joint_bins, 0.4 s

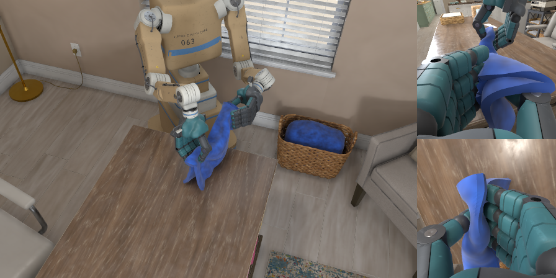R joints 69 27 60 20 -104 160, 775 -320 920, 34 -6 -94, -86 -43 -28, 3, tips 0 -26 180, 43 4 182, 14 4 182, -14 4 182, -43 4 182. L joints 39 -2 93 58 -64 44, 676 -90 946, 47 -87 -15, -88 -47 -4, 0, tips 0 17 181, 43 -7 183, 14 -7 183, -14 -7 183, -43 -6 183. Torso joints 367. Camera 1728 -751 2145, -61 31 -73, 45 89 0

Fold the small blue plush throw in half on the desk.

129 142 117 128 167 126 1 128 128 128 128 128 128 128 128 128 128 128 128 128 128 128 157 125 79 125 152 110 0 128 128 128 128 128 128 128 128 128 128 128 128 128 128 128 128
